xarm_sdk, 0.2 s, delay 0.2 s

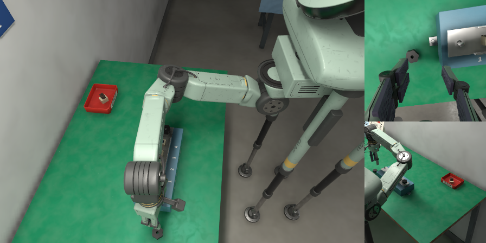R 612 388 122, -1 -1 -100, -28 -96 1, 55. Base. Camera 528 599 857, 1 -58 -81, -100 1 -2
arm.set_servo_cartesian([612.2, 387.8, 122.1, 179.4, 0.2, -16.2])
arm.set_gripper_position(388)
base.move(0.0, 0.0, 0.0)

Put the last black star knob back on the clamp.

arm.set_servo_cartesian([614.9, 418.4, 92.3, 180.1, -0.1, 35.8])
base.move(0.1, 0.0, 0.0)
